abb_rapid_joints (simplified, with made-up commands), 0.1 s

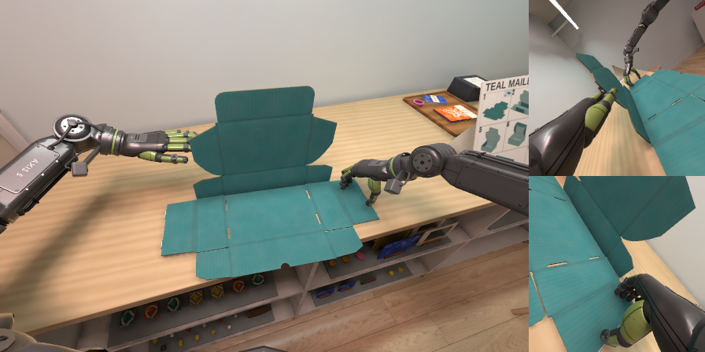R joints 86 42 -104 82 101 -36 -19, 572 -156 868, 1 1 -100, 62 78 2, 67, tips 15 6 124, 21 87 125, 4 88 126, -12 87 122, -27 89 109. L joints 30 65 -23 87 -56 67 112, 479 322 957, 19 -40 -90, -36 82 -44, 30, tips 55 -103 75, 27 -144 97, 4 -154 102, -18 -145 97, -40 -123 85. Torso joints 410. Base. Head 12 46. Camera 100 18 1380, 68 14 -72, 20 -98 0
T_ROB_R: MoveAbsJ [86.2,41.7,-104.2,81.5,101.3,-36.1,-18.7], v10, fine, tool0;
T_ROB_R: g_MoveTo 66.9;
T_ROB_R: Set_thumb [15.1,5.7,124.5];
T_ROB_R: Set_index [21.3,87.3,125.1];
T_ROB_R: Set_middle [4.2,87.8,125.7];
T_ROB_R: Set_ring [-12.4,87.4,122.0];
T_ROB_R: Set_little [-27.3,89.2,109.2];
T_ROB_L: MoveAbsJ [30.2,64.9,-22.7,86.5,-56.1,67.3,111.9], v10, fine, tool0;
T_ROB_L: g_MoveTo 30.2;
T_ROB_L: Set_thumb [55.3,-103.5,74.8];
T_ROB_L: Set_index [26.7,-143.5,96.9];
T_ROB_L: Set_middle [4.4,-153.7,102.0];
T_ROB_L: Set_ring [-17.6,-144.8,97.3];
T_ROB_L: Set_little [-39.6,-122.8,85.3];
Set_torso [409.5];
Set_base [0.0,0.0,0.0];
Set_head [11.5,45.9];

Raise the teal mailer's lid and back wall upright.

T_ROB_R: MoveAbsJ [85.0,42.1,-104.2,81.6,101.3,-34.6,-19.4], v60, fine, tool0;
T_ROB_R: g_MoveTo 51.9;
T_ROB_R: Set_thumb [15.9,9.2,124.8];
T_ROB_R: Set_index [21.3,87.0,125.1];
T_ROB_R: Set_middle [4.2,87.6,125.7];
T_ROB_R: Set_ring [-12.3,86.8,122.0];
T_ROB_R: Set_little [-27.3,89.4,109.3];
T_ROB_L: MoveAbsJ [22.9,69.3,-19.9,93.4,-52.7,62.8,111.7], v300, fine, tool0;
T_ROB_L: g_MoveTo 30.3;
T_ROB_L: Set_thumb [55.3,-103.4,74.9];
T_ROB_L: Set_index [27.6,-144.3,96.1];
T_ROB_L: Set_ring [-18.0,-145.6,96.9];
T_ROB_L: Set_little [-39.7,-122.7,85.3];
Set_base [0.1,0.0,0.0];
